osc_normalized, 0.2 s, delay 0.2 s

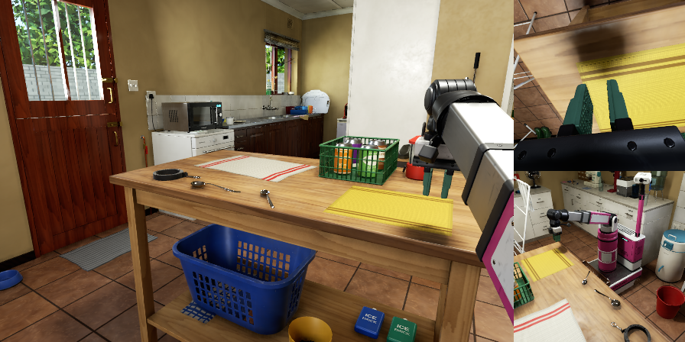R 607 230 996, 5 2 -100, -1 100 2, 21. Camera -114 213 1186, 82 52 -23, 53 -85 -1

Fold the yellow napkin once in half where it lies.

[0.021, -0.054, -0.108, -0.008, 0.014, 0.000, 0.55]
